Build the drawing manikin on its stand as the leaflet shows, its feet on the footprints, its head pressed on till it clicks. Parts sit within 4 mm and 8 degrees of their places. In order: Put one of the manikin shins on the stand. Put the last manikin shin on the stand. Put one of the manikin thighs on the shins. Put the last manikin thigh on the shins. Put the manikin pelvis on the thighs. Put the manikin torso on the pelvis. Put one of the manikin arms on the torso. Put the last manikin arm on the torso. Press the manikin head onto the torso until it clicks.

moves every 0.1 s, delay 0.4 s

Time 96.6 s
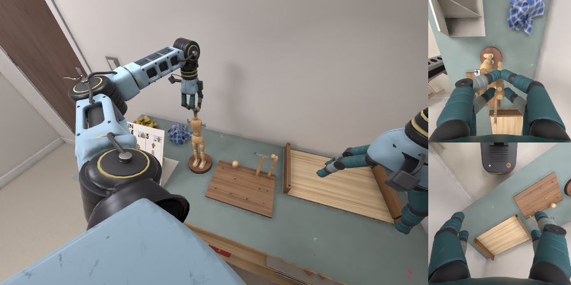C547 R569571283500600499439500579112t519434631i519566631m481566631r481434631e596549219 L478599394500600500535500594000t519507628i519496627m481487631r481514631e429554334 E552546

L498500492
hold
hold
hold
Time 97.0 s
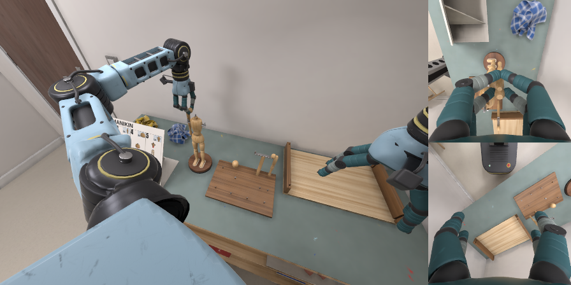C546 R568565287500600499438500578112t519434631i519566631m481566631r481434631e596543224 L468594394500600501534499594000t519507628i519496627m481487631r481514631e422546332 E552546

L499499497500500501500
L499498495501500502500
L498498493501501503500
L497498491502501503500
L496499489501502503500
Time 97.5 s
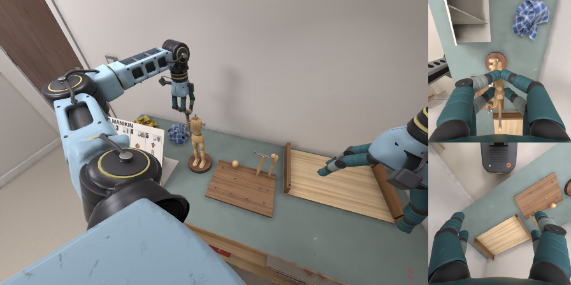C547 R569570283500600499439500579112t519434631i519566631m481566631r481434631e596548220 L469599390500600500535500594000t519507628i519496627m481487631r481514631e423551329 E552546

L496500488501501503500
L496501490
L497502492
L498502495
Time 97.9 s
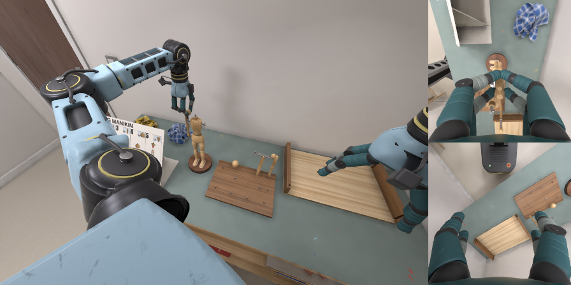C547 R569570283500600499439500579112t519434631i519566631m481566631r481434631e596548220 L469599388497600501536500593000t519507628i519496627m481487631r481514631e422550328 E552546

L499502497
hold
hold
hold
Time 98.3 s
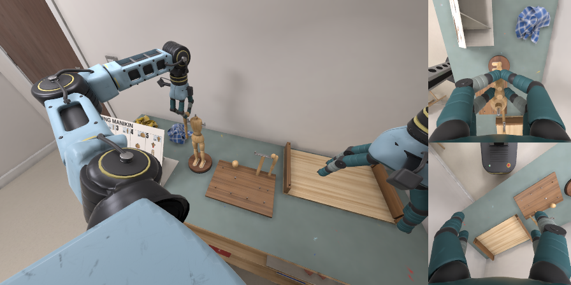C547 R569570283500600499439500579112t519434631i519566631m481566631r481434631e596548220 L468599386495600502536500593000t519507628i519496627m481487631r481514631e420549327 E552546

hold
hold
L500500498
L500502498
L500503498
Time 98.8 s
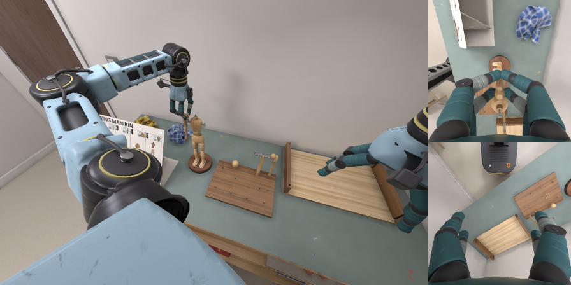C547 R569570283500600499439500579112t519434631i519566631m481566631r481434631e596548220 L467600385495600502536500593000t519507628i519496627m481487631r481514631e420549326 E552546

L500503498
L500503498
L500503498
L499503498
L499502498
L499502498
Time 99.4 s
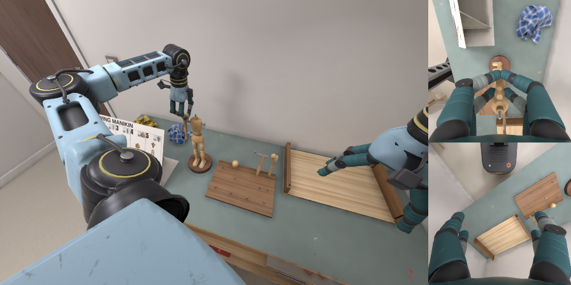C547 R569570283500600499439500579112t519434631i519566631m481566631r481434631e596548220 L467601385494600502536500593000t519507628i519496627m481487631r481514631e420549326 E552546

L500503498
L500503498
L500504499
L500503499
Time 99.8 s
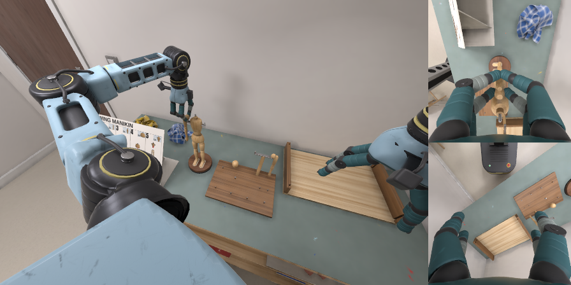C547 R569570283500600499439500579112t519434631i519566631m481566631r481434631e596548220 L467602385495600502536500593000t519507628i519496627m481487631r481514631e419549326 E552546

L500503499
L500503499
L500503499
L500503498
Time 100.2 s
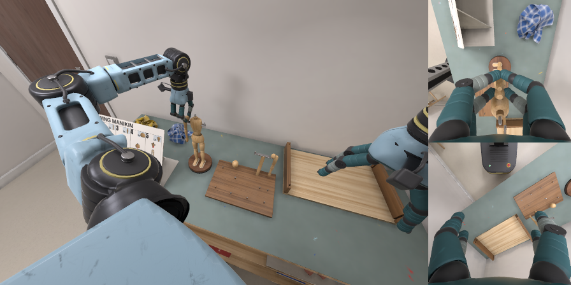C547 R569570283500600499439500579112t519434631i519566631m481566631r481434631e596548220 L467604385494600502536500593000t519507628i519496627m481487631r481514631e419549326 E552546

L500502498
hold
hold
Lm500519491r500481491
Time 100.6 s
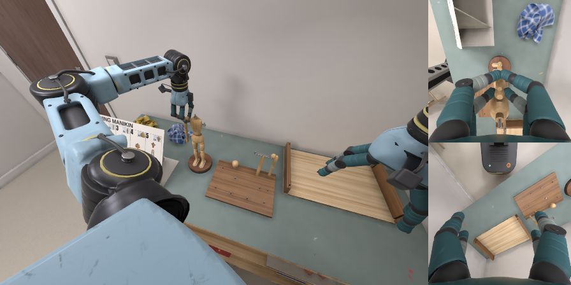C547 R569570283500600499439500579112t519434631i519566631m481566631r481434631e596548220 L467605385495600502536500593000t519507628i519496627m481487631r481514631e420549326 E552546

Lt500501500i500501499m500511495r500489495
Lt500514502i500486503m500495499r500504499
Lt500521503i500475504m500484501r500515501
Lt500519503i500476504m500483501r500517501
Lt500511501
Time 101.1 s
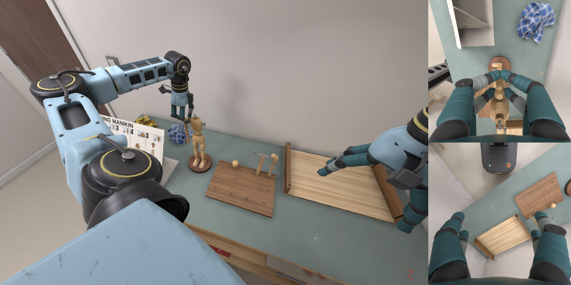C547 R569570283500600499439500579112t519434631i519566631m481566631r481434631e596548220 L468606385495600502536500593000t519507628i519496627m481487631r481514631e420549326 E552546

Li500493500m500494500r500506500
hold
hold
hold
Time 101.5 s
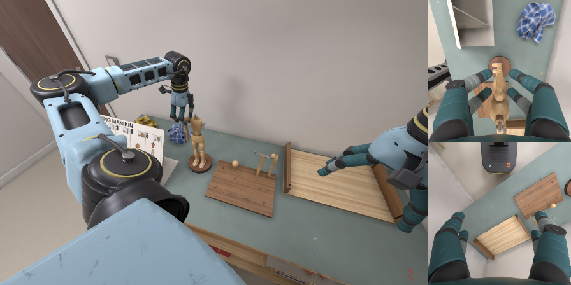C547 R569570283500600499439500579112t519434631i519566631m481566631r481434631e596548220 L468606385495600502536500593033t519526631i519477631m481475631r481525631e420549326 E552546

hold
L500497499
L500494499
L500489498
L500483498
L500477498
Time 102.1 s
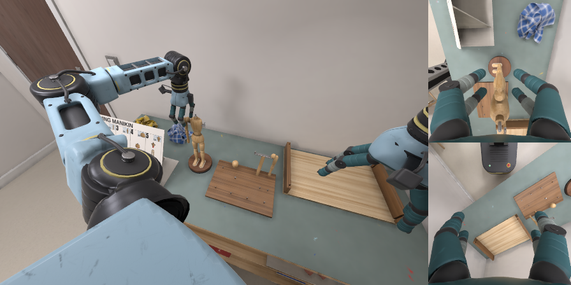C547 R569570283500600499439500579112t519434631i519566631m481566631r481434631e596548220 L467606385495600502536500593044t519530631i519470631m481469631r481531631e420549326 E552546

L502471497
L512471494
L524474490
L537482485500500499500
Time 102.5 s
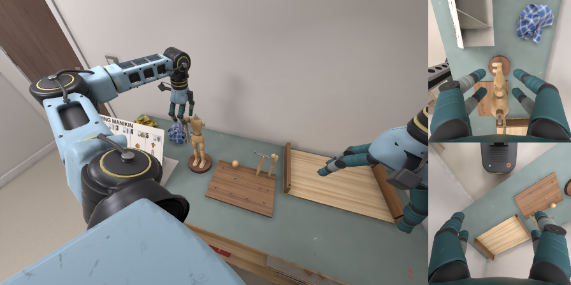C547 R569570283500600499439500579112t519434631i519566631m481566631r481434631e596548220 L468602385495600502536500593044t519530631i519470631m481469631r481531631e420549326 E552546

L547490482500499499500
L552497479499499498500
L555501477
L555504477499499498500
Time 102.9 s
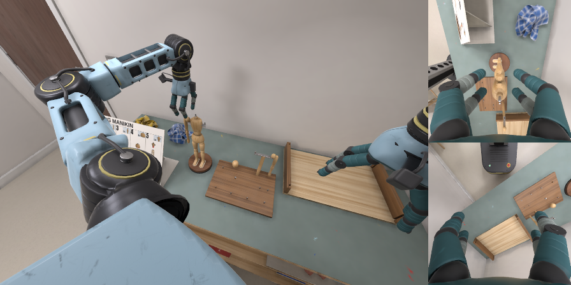C546 R568565287500600499438500578112t519434631i519566631m481566631r481434631e596543224 L470588386495600502535500594044t519530631i519470631m481469631r481531631e420544330 E552546

L555506478e531511519
L556511480499499498500
L556515481500499498500e535510517
L556518482499499498500
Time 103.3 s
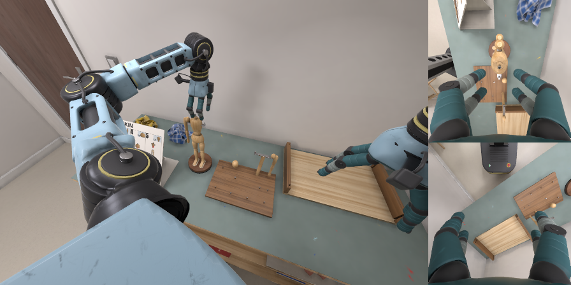C547 R569570283500600499439500579112t519434631i519566631m481566631r481434631e596548220 L489592377496600502535500593044t519530631i519470631m481469631r481531631e428553333 E552546

L555518484500499498500
L555518484500499498500
L555519484
L555518484
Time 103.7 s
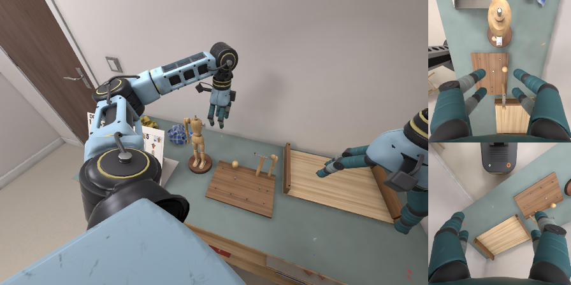C547 R569572283500600499439500579112t519434631i519566631m481566631r481434631e596549219 L507598371497600501534500594044t519530631i519470631m481469631r481531631e439558339 E552546

L555518485e548510505
L555518485
L555519485
L555520485
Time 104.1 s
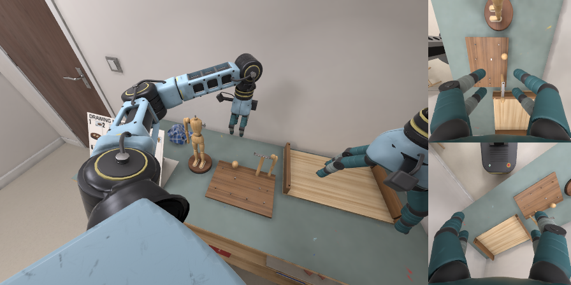C547 R569571283500600499439500579112t519434631i519566631m481566631r481434631e596549219 L526604366498600500533500594044t519530631i519470631m481469631r481531631e452562343 E552546

L555520485
L554522484
L552524484
L541530487
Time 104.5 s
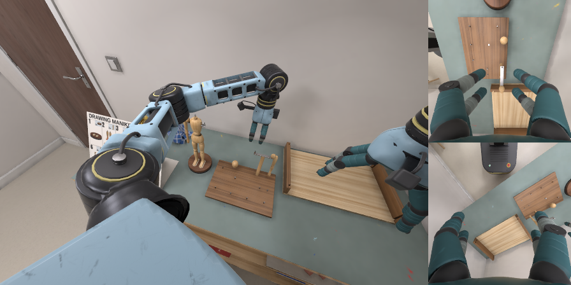C547 R569570283500600499439500579112t519434631i519566631m481566631r481434631e596548220 L544609361498600500533500594045t519530631i519470631m481469631r481531631e469565344 E552546

L529535490
L514537495
L505535498
L500529500
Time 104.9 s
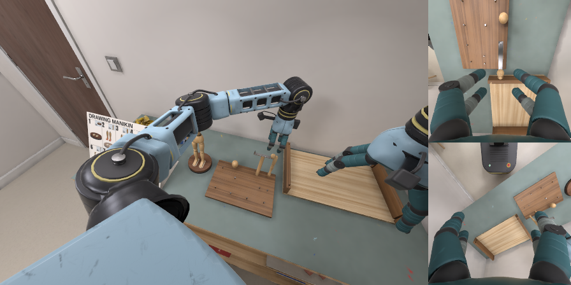C547 R569570283500600499439500579112t519434631i519566631m481566631r481434631e596548220 L562617356498600500533501594045t519530631i519470631m481469631r481531631e486568341 E552546

L499523500
L499516499
L499510499
L499505499
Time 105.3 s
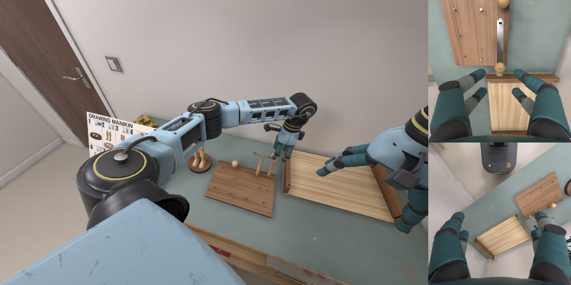C547 R569570283500600499439500579112t519434631i519566631m481566631r481434631e595548220 L567629355499600500533500594045t519530631i519470631m481469631r481531631e493572337 E552546

hold
hold
hold
Lt500494500i500506500m500506500r500494500
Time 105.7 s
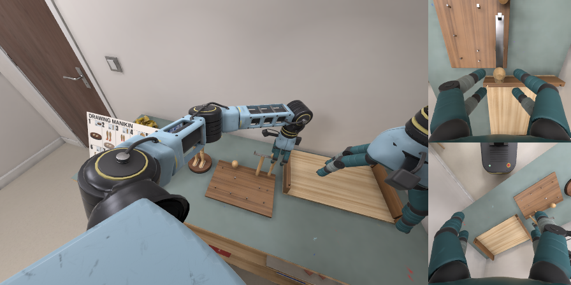C547 R569570283500600499439500579112t519434631i519566631m481566631r481434631e596548220 L567635355499600501533500594045t519530631i519470631m481469631r481531631e493574336 E552546

Lt500488500i500512500m500512500r500488500
Lt500488500i500512500m500512500r500488500
Lt500488500i500512500m500513500r500488500
Lt500498499i500502499m500503499r500497499
Lt500493498i500510497m500510497r500490497
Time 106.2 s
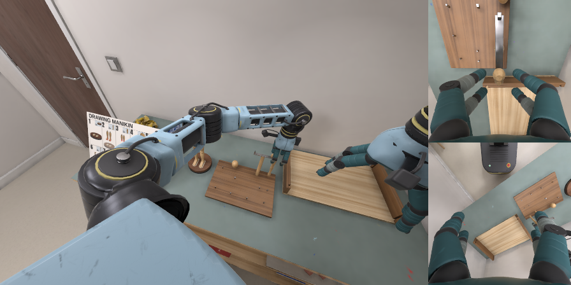C547 R569570283500600499439500579112t519434631i519566631m481566631r481434631e596548220 L567635355499600501533500594039t519527631i519472631m481472631r481528631e493574336 E552546

Lt500496500i500505500m500505500r500495500
Lt500499501i500498501r500497501
Li500501500m500499501r500502501
Lt500494497i500510496m500507497r500493497
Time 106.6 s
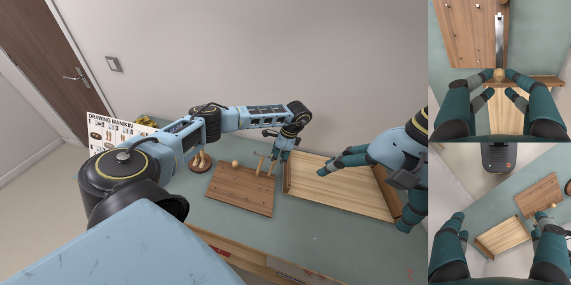C547 R569570283500600499439500579112t519434631i519566631m481566631r481434631e596548220 L567635355499600501533500594017t519516631i519483631m481483631r481517631e493574336 E552546

L500500498t500489495i500519492m500515493r500485493
Lt500487494i500522490m500518491r500482491
hold
Lt499486494i500523490m500514493r500486493
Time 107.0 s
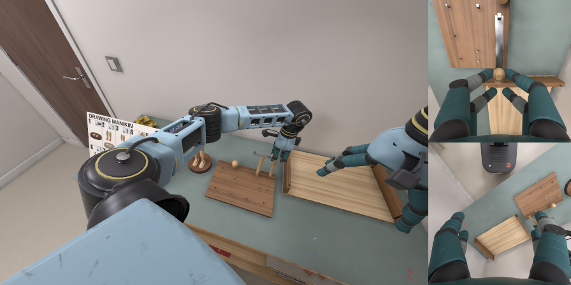C547 R569570283500600499439500579112t519434631i519566631m481566631r481434631e596548220 L567635355499600501533500594015t519514631i519483631m481488631r481513631e493574336 E552546

hold
hold
L500497498
L500494498
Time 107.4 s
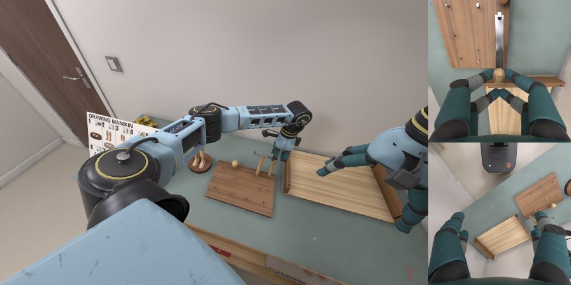C547 R569570283500600499439500579112t519434631i519566631m481566631r481434631e596548220 L567635355499600501533500594011t519513630i519485631m481495628r481506628e493574336 E552546

L500488499
L500483498t500487494i500521490m500512493r500488493
L499477495
L498472491
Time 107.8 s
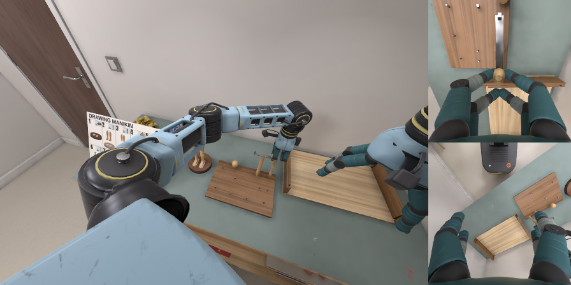C547 R569570283500600499439500579112t519434631i519566631m481566631r481434631e596548220 L567635355499600501533500594011t518513630i519485631m481495628r481506628e493574336 E552546

L497468483
L495465477
L488465477i499522489m500513493r500487493
L478465483
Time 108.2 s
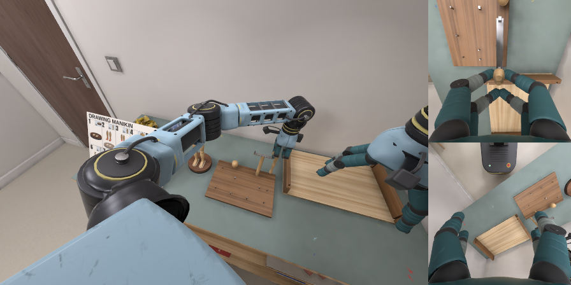C547 R569570283500600499439500579112t519434631i519566631m481566631r481434631e596548220 L567629354499600501533499594011t518513630i519485631m481495628r481506628e493573337 E552546

L468470494
L460477505
L456481512
L454484516499501501500i499523489
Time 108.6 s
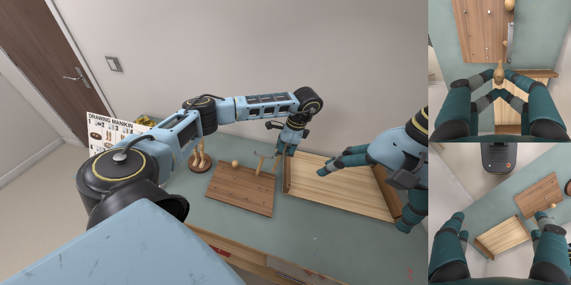C547 R569571283499600499439500579112t519434631i519566631m481566631r481434631e596548220 L565618348500600501533499594011t518513630i519485631m481495628r481506628e490570339 E552546

L454484517
L454484518
L454483517
L453483517
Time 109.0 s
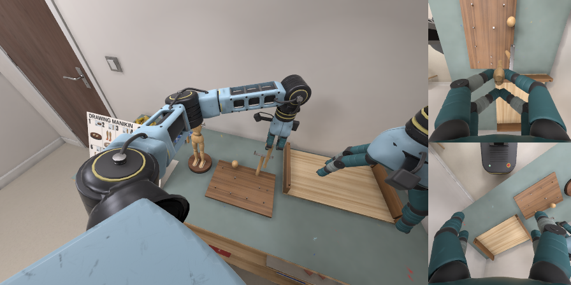C547 R569570283500600499439500579112t519434631i519566631m481566631r481434631e596548220 L552610350500600501533499594011t518513630i519485631m481495628r481506628e479567343 E552546

L453484517i499523489
L452486518499501500500i499523489
L453490519i499523489
L454494520i498523489
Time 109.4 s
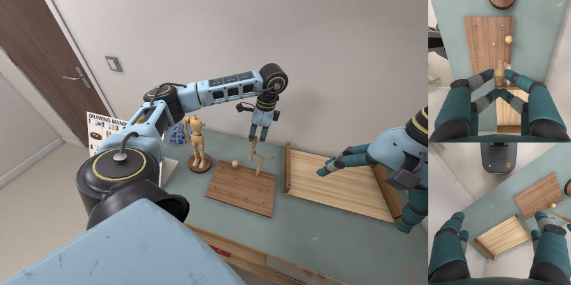C547 R569570283500600499439500579112t519434631i519566631m481566631r481434631e596548220 L538605356500600501534499594011t518513630i519486631m481495628r481506628e465564344 E552546

L455496519i498523489
L456498517i498523489
L460498515i498523489
L464499514t501487495i498523489
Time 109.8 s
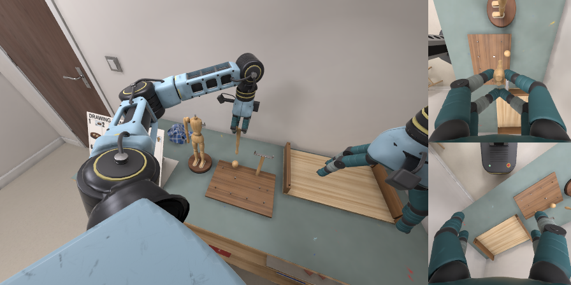C547 R569570283500600499439500579112t519434631i519566631m481566631r481434631e596548220 L522601363500600500535500594011t518513630i519486631m481495628r481506628e451561343 E552546

L471499511i498523489
L477499509i498523489
L484499505i498523489
L489499503i498522489
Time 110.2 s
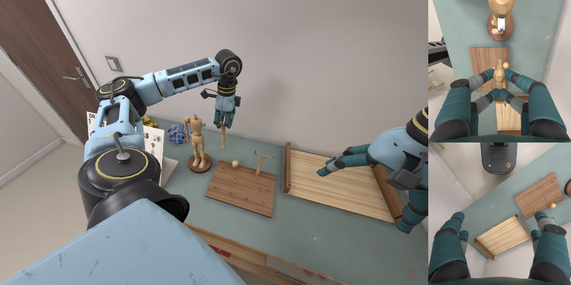C547 R569570283500600499439500579112t519434631i519566631m481566631r481434631e596548220 L509601369500600500535500594011t518513630i519486631m481495628r481506628e440558340 E552546

Li498522489
L496499499i498522490r500487494
Li498522490m500512494
Li498522490
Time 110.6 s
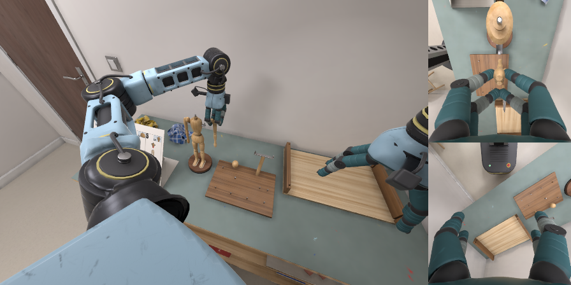C547 R569570283500600499439500579112t519434631i519566631m481566631r481434631e596548220 L502601372500600500535500594011t519513630i519486631m481495628r481506628e435556337 E552546

Li498521490r500488494
Lt500487495i498521490
L500499499t500488495i498521490m500512494
L498499500500500499500i498521490
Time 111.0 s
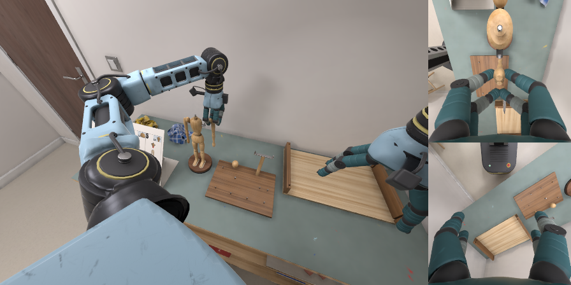C547 R569570283500600499439500579112t519434631i519566631m481566631r481434631e596548220 L500601373500600500535500594011t519513630i519486631m481495628r481506628e433556337 E552546

L495498501499500498500i498520490m500511494r500489494
L491498502i498520490
L489498502499500498500i498520490
L488499502499501498500i498520490
L489499502499500498500i498521490
L491500501i498521490
L494500500499500499500i498521490
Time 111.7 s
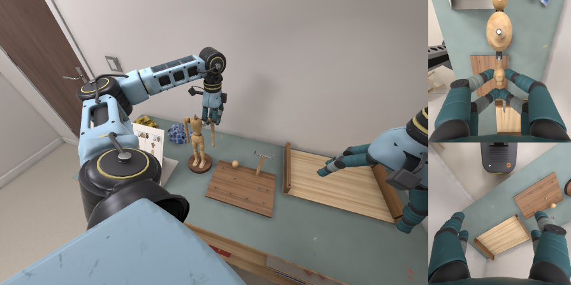C547 R569571283500600499439500579112t519434631i519566631m481566631r481434631e596548220 L499601374501600499535501594011t519513630i519486631m481494628r481506628e432555336 E552546

L497500499i498521490
Li498521490
Li498521490
Li498521490
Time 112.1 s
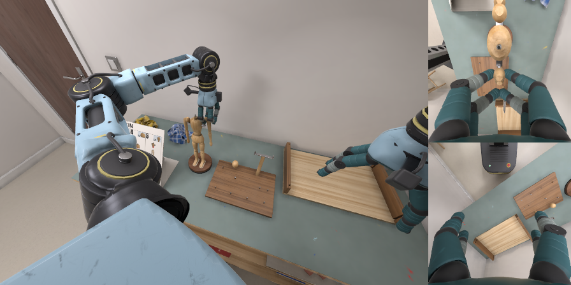C547 R569570283500600499439500579112t519434631i519566631m481566631r481434631e596548220 L495601375503600498535501594011t519513630i519486631m481494628r481506628e430554334 E552546

Li498521490
Li498521490
Li498521490
Li498521490
L499499498i499521490
L498500498i499521490
L498501498i499521490
L499502499i499521490
L500503499i499521490
L500503499i499521490
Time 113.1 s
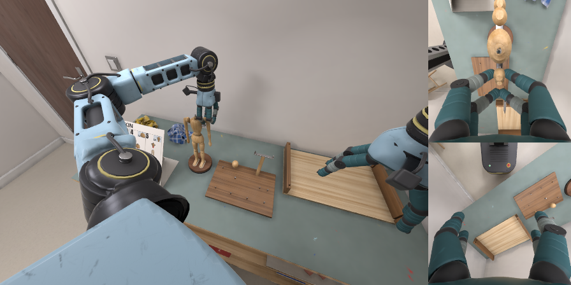C547 R569571283500600499439500579112t519434631i519566631m481566631r481434631e596548220 L495601375504600497535501593011t519513630i519486631m481494628r481506628e429554334 E552546

L500503498i499521490
L500503498i499521490
L500503498i499521490
L500503499i499521490
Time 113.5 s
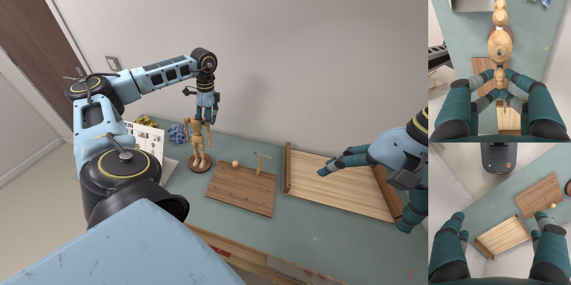C547 R569570283500600499439500579112t519434631i519566631m481566631r481434631e596548220 L494602375504600497535501593011t519513630i519486631m481494628r481506628e429554334 E552546

L500503499
L500503498
L499503498
L499503498
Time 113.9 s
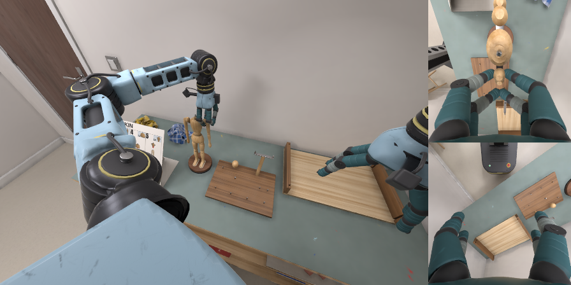C547 R569570283500600499439500579112t519434631i519566631m481566631r481434631e596548220 L494603375504600497535501593011t519513630i519486631m481494628r481506628e429554334 E552546

L499503498
L499503497
L499503497
L500503498
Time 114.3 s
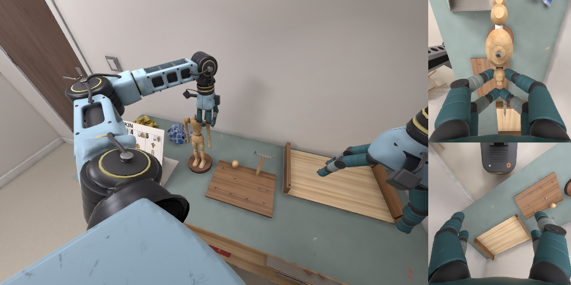C547 R569571283500600499439500579112t519434631i519566631m481566631r481434631e596548220 L494604375504600497535501593011t519513630i519486631m481494628r481506628e429554334 E552546

hold
hold
hold
L500499499
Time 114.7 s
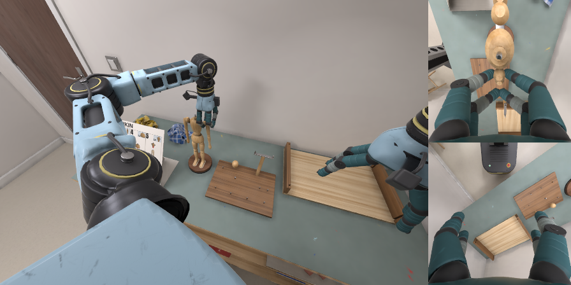C547 R569570283500600499439500579112t519434631i519566631m481566631r481434631e596548220 L494606375504600497535501593011t519513630i519486631m481494628r481506628e428554334 E552546

hold
hold
hold
L499500498
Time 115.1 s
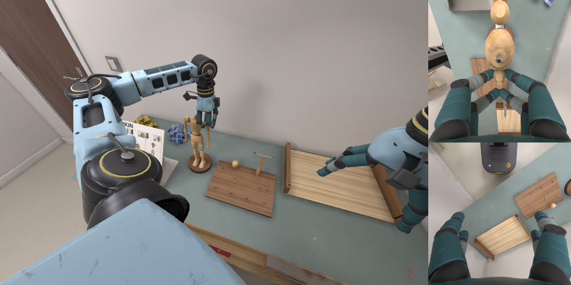C547 R569571283500600499439500579112t519434631i519566631m481566631r481434631e596548220 L494606375504600497535501593011t519513630i519486631m481494628r481506628e428554334 E552546

hold
Lt499489496i499519491m500510495r500490495
L500499498t500495499i500509497m500505498r500495498
L500498498t500501500i500499500m500499500r500501500
Lt500502500i500497500m500497500r500503500
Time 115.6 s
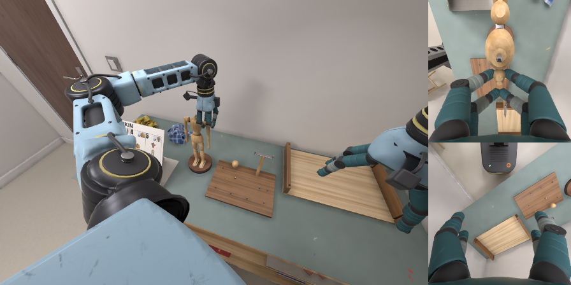C547 R569570283500600499439500579112t519434631i519566631m481566631r481434631e596548220 L494606375504600497535501593011t519513630i519486631m481494628r481506628e429554334 E552546

L500498498t500504500i500496500m500496500r500504500
L500496498t500513500i500487500m500485501r500515501
L500493498t500516500i500485500m500480502r500520502
L500488499t500511500i500490500m500482502r500517502
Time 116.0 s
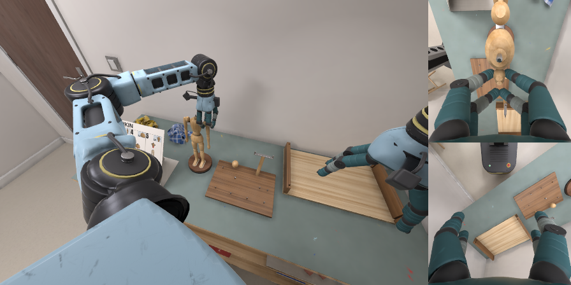C547 R569571283500600499439500579112t519434631i519566631m481566631r481434631e596548220 L494606375504600497535501593014t519514631i519484631m481493629r481507629e428554334 E552546

L500484499r500511501
L505480498
L513479496501500501500m500497500
L525483494501499501500r500502500
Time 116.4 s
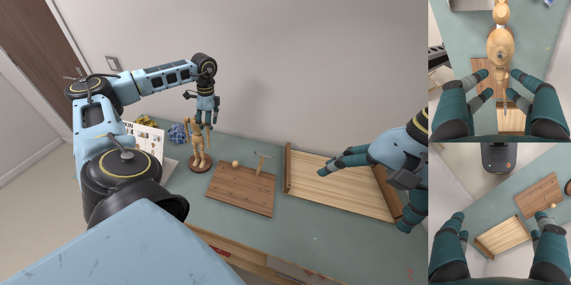C547 R569570283500600499439500579112t519434631i519566631m481566631r481434631e596548220 L494604375504600497535501593040t519528631i519472631m481478630r481522630e428554334 E552546

L536492490501499502500
L543500489
L546507488501499502500
L544514492502499502500
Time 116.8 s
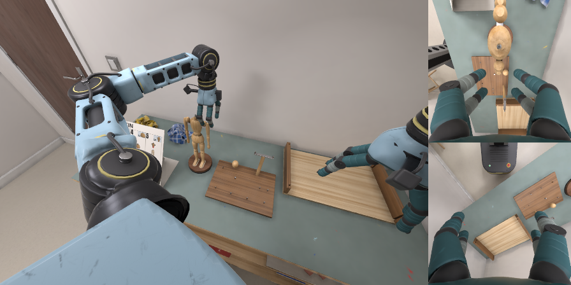C547 R569570283500600499439500579112t519434631i519566631m481566631r481434631e596548220 L496598374504600498535501593044t519530631i519470631m481470631r481529631e430554335 E552546

L540522495
L535529498502499501500
L531534501
L526539501
